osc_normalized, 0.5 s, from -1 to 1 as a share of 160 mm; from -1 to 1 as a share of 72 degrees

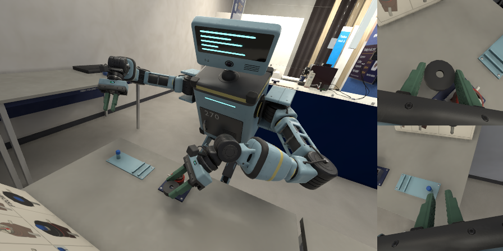R 573 -312 197, 53 41 -74, 60 -80 -1, 19. L 630 91 78, 53 -49 -69, -67 -74 1, 51. Base. Camera 947 310 486, -77 -46 -44, -57 81 13

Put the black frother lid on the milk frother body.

[0.000, 0.000, 0.000, 0.000, 0.000, 0.000, 0.66, -0.376, -0.142, 0.136, 0.063, 0.081, 0.189, 0.26, 0.000, 0.000, 0.000]
